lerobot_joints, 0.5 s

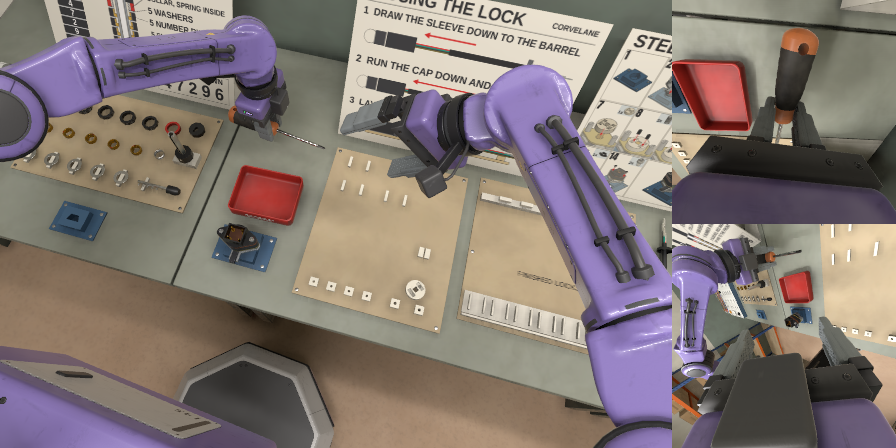R joints 141 44 36 93 10 -73 31, 531 -159 277, 0 71 -71, 0 -71 -71, 94. L joints 112 -1 35 56 -14 -76 -39, 623 72 81, 0 -1 -100, 100 -4 0, 27. Torso joints 709. Base. Camera 218 -217 787, 34 13 -93, 34 -94 0
{"right_j1.pos": 141.4, "right_j2.pos": 44.3, "right_j3.pos": 35.8, "right_j4.pos": 92.7, "right_j5.pos": 9.7, "right_j6.pos": -72.9, "right_j7.pos": 31.4, "right_grip.pos": 100, "left_j1.pos": 112.2, "left_j2.pos": -0.8, "left_j3.pos": 34.7, "left_j4.pos": 56.3, "left_j5.pos": -13.7, "left_j6.pos": -75.8, "left_j7.pos": -38.7, "left_grip.pos": 28, "t1.pos": 708.8, "forward.pos": 0.0, "left.pos": 0.0, "turn_left.pos": 0.0}

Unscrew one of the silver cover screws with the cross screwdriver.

{"right_j1.pos": 143.0, "right_j2.pos": 42.8, "right_j3.pos": 36.4, "right_j4.pos": 96.1, "right_j5.pos": 9.3, "right_j6.pos": -69.2, "right_j7.pos": 32.6, "right_grip.pos": 51, "left_j1.pos": 130.3, "left_j2.pos": 4.6, "left_j3.pos": 28.8, "left_j4.pos": 79.8, "left_j5.pos": 0.2, "left_j6.pos": -62.3, "left_j7.pos": -0.2, "left_grip.pos": 0, "t1.pos": 708.8, "forward.pos": 0.1, "left.pos": 0.0, "turn_left.pos": 0.0}
